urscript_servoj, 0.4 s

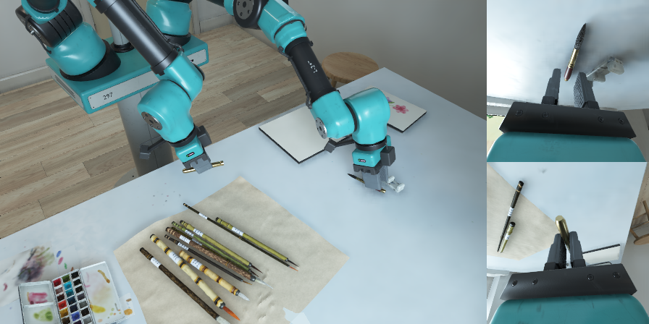R joints -7 45 107 -8 20 -52, 631 -152 827, 14 31 -94, -90 43 0, 10. L joints -7 80 40 -35 45 33, 919 153 780, 37 5 -93, -14 99 0, 26. Camera 1169 -496 1445, -54 47 -70, 67 75 -1
servoj([-0.1162, 0.7922, 1.8636, -0.1364, 0.3489, -0.9139]) # right
rq_move(227) # right
servoj([-0.1218, 1.3956, 0.6972, -0.6098, 0.7902, 0.5735]) # left
rq_move(185) # left

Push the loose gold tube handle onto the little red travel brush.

servoj([-0.1160, 0.7924, 1.8629, -0.1350, 0.3495, -0.9155]) # right
rq_move(254) # right
servoj([-0.1162, 1.4534, 0.5918, -0.5864, 0.8266, 0.5328]) # left
